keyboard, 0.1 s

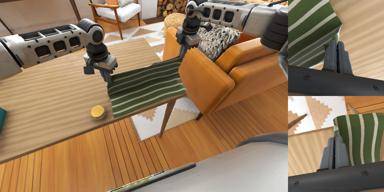R 191 395 537, -1 100 3, 40 3 -92, 2. L -162 404 382, -1 100 3, -93 -2 37, 2. Base. Head -17 54. Camera 531, 0 81 58, 100 0 0

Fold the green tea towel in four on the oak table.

R> f4 s3 i1 x2 L> d1 f4 s2 i1 x2
